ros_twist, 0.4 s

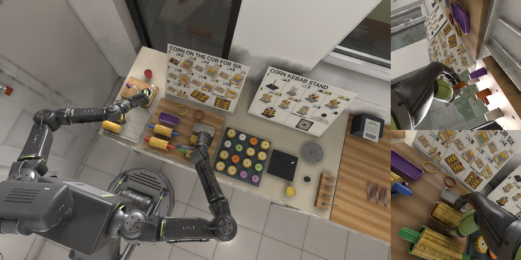R 475 -323 59, 1 4 -100, 100 2 1, 50, tips 15 15 125, 24 80 125, 6 79 125, -10 42 57, -22 41 51. L 633 48 105, 91 18 -36, -20 98 -1, 12, tips 15 -33 124, 24 -61 125, 6 -60 125, -9 -40 59, -21 -40 54. Base. Camera 241 -380 1159, 25 9 -96, 33 -94 0

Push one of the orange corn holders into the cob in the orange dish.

right_twist: {linear: {x: 0.024, y: 0.063, z: 0.098}, angular: {x: -0.15, y: -0.12, z: 0.21}}
right_gripper: {position: 0.050}
right_thumb: {thumb_x: 0.000, thumb_y: 0.006, thumb_z: 0.000}
right_index: {index_x: 0.000, index_y: -0.008, index_z: 0.000}
right_middle: {middle_x: 0.000, middle_y: -0.004, middle_z: 0.000}
right_ring: {ring_x: 0.000, ring_y: -0.001, ring_z: 0.010}
right_little: {little_x: 0.000, little_y: 0.001, little_z: 0.007}
left_twist: {linear: {x: -0.053, y: 0.045, z: 0.069}, angular: {x: -0.34, y: 0.28, z: 0.25}}
left_gripper: {position: 0.000}
left_thumb: {thumb_x: 0.000, thumb_y: 0.000, thumb_z: 0.000}
left_index: {index_x: 0.000, index_y: 0.000, index_z: 0.000}
left_middle: {middle_x: 0.000, middle_y: 0.000, middle_z: 0.000}
left_ring: {ring_x: 0.000, ring_y: -0.002, ring_z: -0.002}
left_little: {little_x: 0.000, little_y: -0.001, little_z: -0.003}
cmd_vel: {linear: {x: 0.000, y: 0.000}, angular: {z: 0.000}}
